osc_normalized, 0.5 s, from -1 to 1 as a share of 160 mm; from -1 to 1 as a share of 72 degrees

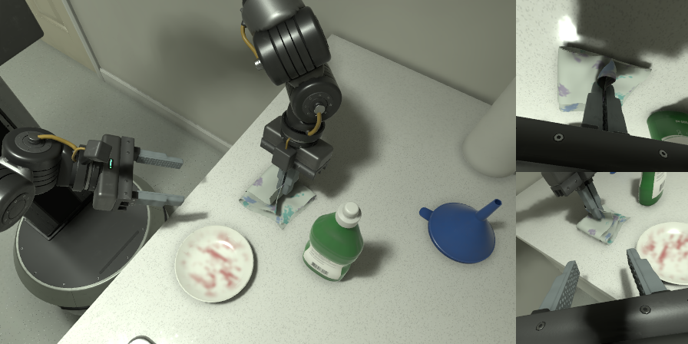R 537 86 92, 65 59 -47, 67 -74 0, 61. L 676 215 31, 2 -26 -96, 100 -8 5, 2. Camera 824 -94 651, -29 42 -86, 82 57 1

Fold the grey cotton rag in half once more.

[0.000, 0.000, 0.000, 0.000, 0.000, 0.000, -0.10, -0.047, 0.005, 0.122, 0.003, -0.065, 0.000, 1.00]
